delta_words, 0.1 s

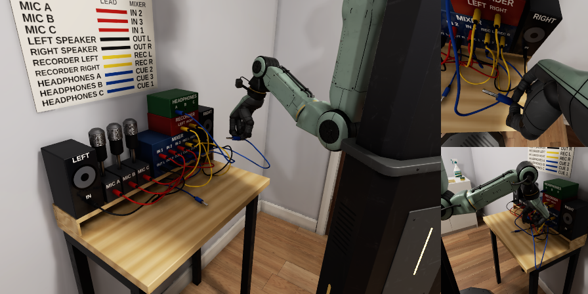R 82 371 931, 4 91 -42, -47 39 79, 0, tips 22 44 128, 26 64 131, 8 54 76, -14 51 68. Base. Camera 539, 1 39 92, 100 -2 0

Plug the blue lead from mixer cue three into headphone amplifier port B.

R left 22 up 24 near 10 tipnear 3 cw 16 tipleft 2t502509495i501491495m500499501r500500500 B500500500
